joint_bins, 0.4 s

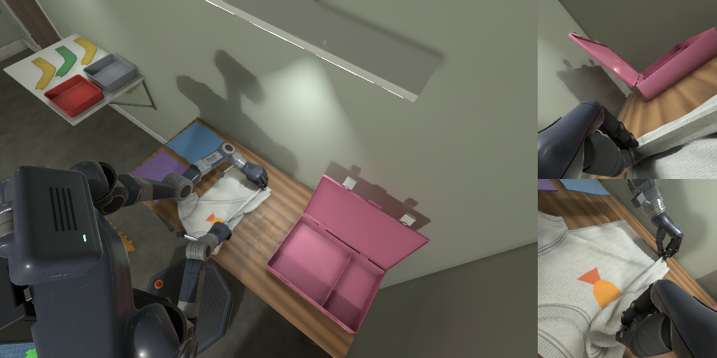R joints -19 -6 -32 106 -16 -64 20, 320 62 41, 2 1 -100, 85 52 3, 0, tips 15 37 125, 22 51 126, 4 51 125, -12 47 122, -28 49 109. L joints 15 44 12 24 66 -79 -110, 611 163 34, 24 -52 -82, -34 75 -57, 0, tips 14 -40 124, 22 -50 126, 5 -50 125, -13 -47 122, -28 -49 109. Torso joints 605. Base. Camera 252 -308 1161, 32 38 -87, 82 -56 6

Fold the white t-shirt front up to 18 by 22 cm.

133 127 136 142 138 118 111 0 128 128 128 128 128 128 128 128 128 128 128 128 128 128 128 124 125 128 140 128 128 137 1 128 128 128 128 128 128 128 128 128 128 128 128 128 128 128 128 128 128 128
